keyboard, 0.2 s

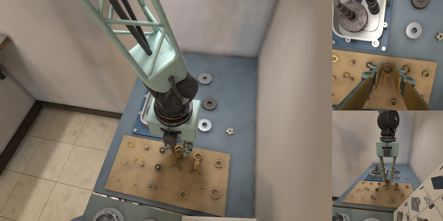R -23 673 274, 0 100 0, 97 0 -24, 32. Camera 733, -8 84 53, 100 10 0

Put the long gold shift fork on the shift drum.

> a1 r32 w8 e4 x11
